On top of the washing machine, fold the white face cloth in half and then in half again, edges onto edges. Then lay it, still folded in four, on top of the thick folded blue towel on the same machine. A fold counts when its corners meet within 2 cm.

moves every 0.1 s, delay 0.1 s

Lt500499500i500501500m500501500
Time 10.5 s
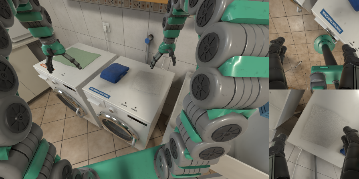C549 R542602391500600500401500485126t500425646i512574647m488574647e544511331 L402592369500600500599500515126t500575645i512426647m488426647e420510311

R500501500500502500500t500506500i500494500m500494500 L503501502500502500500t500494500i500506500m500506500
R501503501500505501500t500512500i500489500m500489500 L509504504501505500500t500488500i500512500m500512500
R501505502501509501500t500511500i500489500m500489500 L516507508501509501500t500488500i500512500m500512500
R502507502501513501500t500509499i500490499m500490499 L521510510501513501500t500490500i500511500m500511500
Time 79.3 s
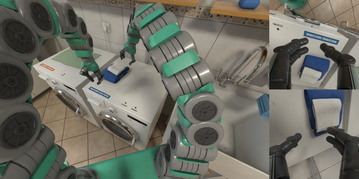C549 R484615424471594520426465558057t500462645i512536646m488536647e511531351 L437615369500600500404500528026t500522645i512479647m488479646e437517313

R524498494504489503500
R515499496503492502500
hold
hold
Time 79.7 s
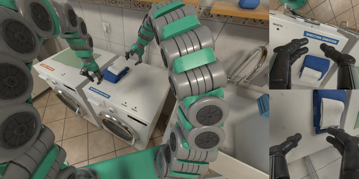C549 R493614421463590521421457545057t500462645i512536646m488536647e522527348 L437615369500600500404500528026t500522645i512479647m488479646e437517313

R500500500
hold
hold
hold
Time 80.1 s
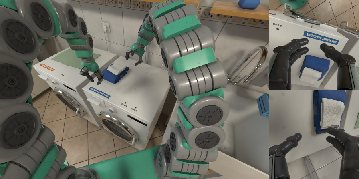C549 R493614421464591521421458545057t500462645i512536646m488536647e522526348 L437615369500600500404500528026t500522645i512479647m488479646e437517313

hold
hold
hold
hold
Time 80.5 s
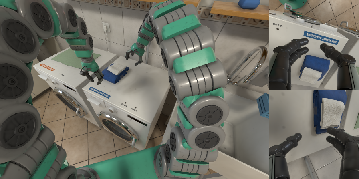C549 R493614421464591521421458545057t500462645i512536646m488536647e522526348 L437615369500600500404500528026t500522645i512479647m488479646e437517313

done
